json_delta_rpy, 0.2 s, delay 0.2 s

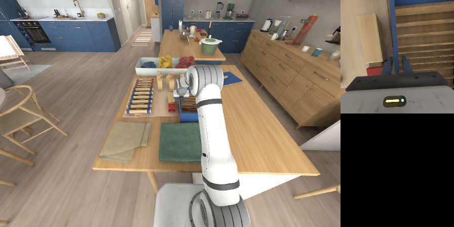R 758 111 915, 34 0 -94, 4 -100 1, 26. Base. Head 3 46. Camera 5 154 1542, 70 3 -72, 5 -100 0

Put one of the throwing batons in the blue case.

{"arm": {"position": {"x": -6.6, "y": 23.2, "z": 36.4}, "rotation": {"roll": -2.2, "pitch": 1.7, "yaw": 7.4}, "grip": 0.47}}
